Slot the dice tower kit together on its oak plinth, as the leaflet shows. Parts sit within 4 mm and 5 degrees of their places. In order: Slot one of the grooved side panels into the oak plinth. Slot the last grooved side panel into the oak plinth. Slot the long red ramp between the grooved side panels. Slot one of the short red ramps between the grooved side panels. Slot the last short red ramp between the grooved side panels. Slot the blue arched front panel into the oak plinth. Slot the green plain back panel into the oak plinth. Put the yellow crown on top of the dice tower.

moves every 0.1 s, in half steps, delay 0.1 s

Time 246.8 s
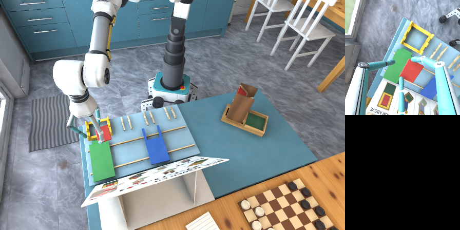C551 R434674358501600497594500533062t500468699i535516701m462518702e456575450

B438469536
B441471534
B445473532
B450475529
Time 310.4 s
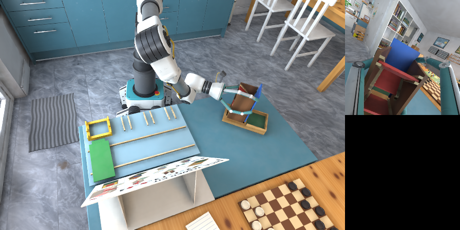C551 R602667407593499464464501407091t500437704i539525699m461526699e489597401

hold
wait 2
R494498502500498500500
R492500501
R492504501
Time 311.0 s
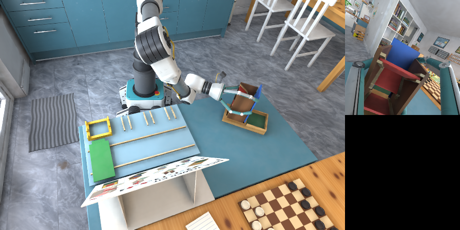C551 R601668407593499464464501407091t500437704i539525699m461526699e489597401

R494506501
R496508502
R499506503
hold
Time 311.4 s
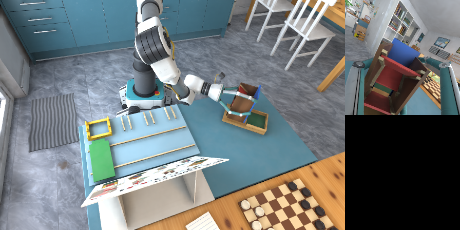C551 R601669407594499465465501406091t500437704i539525699m461526699e489598401

R499500503
hold
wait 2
R500504504
R500510504
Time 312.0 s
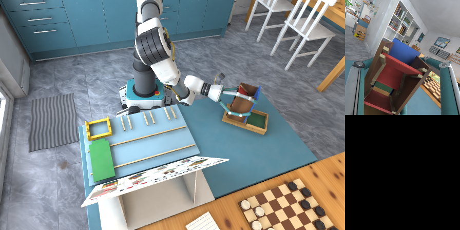C551 R601670407594499465465501406091t500437704i539525699m461526699e489598401

R499514503
R498514501
R496510502
hold
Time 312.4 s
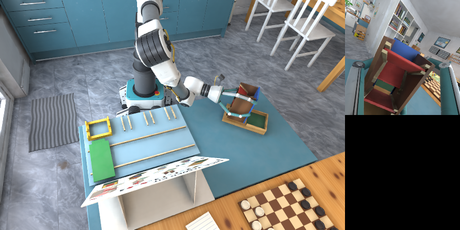C551 R601672407594499465465501406091t500437704i539525699m462526699e489601401

hold
hold
hold
Rt500492501i517510500m483510500
Rt500493502i523513499m477513499
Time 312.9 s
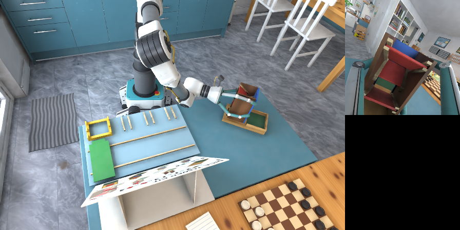C551 R601673407594499465465501406092t500437704i540525699m461526699e489601401

Rt500493501i523513498m477513498
Rt500488499i508505499m491505499
Rt500487497i495496501m504496501
Rt500488496i491493502m508493502
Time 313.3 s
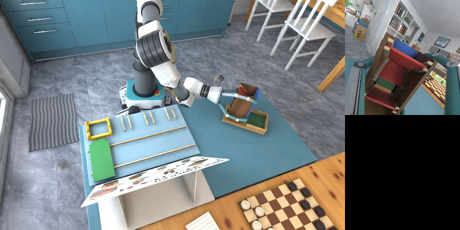C551 R601673407594500465465501406134t500421704i560537698m440537698e489601401

Rt500493496i492494501m508493501
hold
Rt500498499
hold
Rt500499500
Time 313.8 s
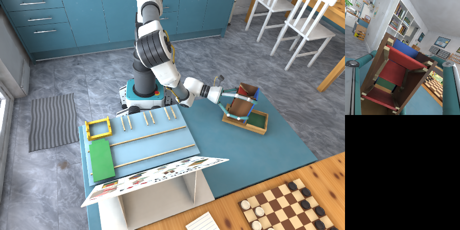C551 R601673407594499465465501406126t500413700i553531699m448531699e489601401

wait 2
R493492499
R488488497
R480476500
R475460507
R475430508
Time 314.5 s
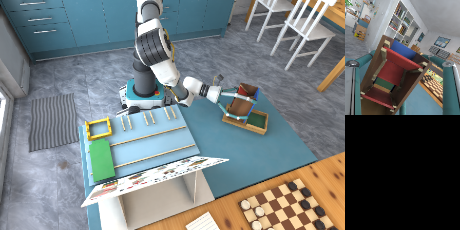C551 R599671407594500465465501406126t500413700i553531699m448531699e489599401

R480400509
R485374506
R490358507e467374514
R490350507e459368522
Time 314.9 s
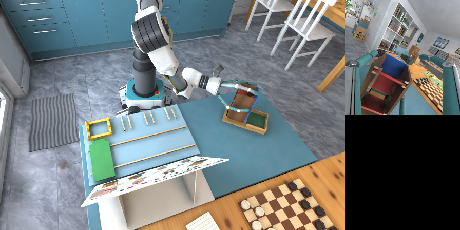C551 R596654408594500465465501406126t500413700i553531699m448531699e486581402

R480354504e453366531
R444396487507498501500e449368539
R404446465516496502500
R370492447524494505500
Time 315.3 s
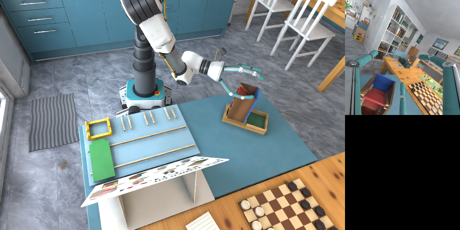C551 R590637406594502465465503406126t500413700i553531699m448531699e478560407

R354520439527492508500
R346536436529492512500
R343542433530492513500
R343544428531494517500
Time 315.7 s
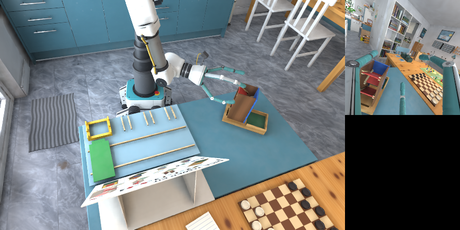C551 R568642397595511471469516406126t500413700i553531699m448531699e473547413

R344542426532494519500
R343538428534494523500
R343534433533494525500
R343532433534496529500
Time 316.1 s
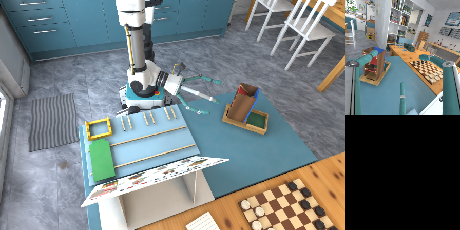C551 R544649386594525477470529409126t500413700i553531699m448531699e472542417

R344534432536498533500
R346536431535500537500
R347540433536502539500
R348540430535506541500
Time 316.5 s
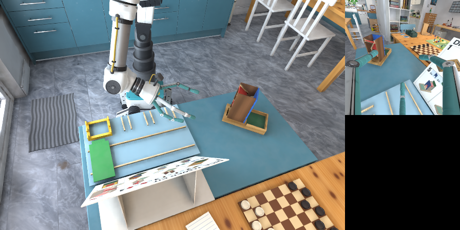C551 R519656376588545485465540415126t500413700i553531699m448531699e476541417

R349540428536508543500
R351536427533512547500
R354536428532514549500
R356538429531518552500
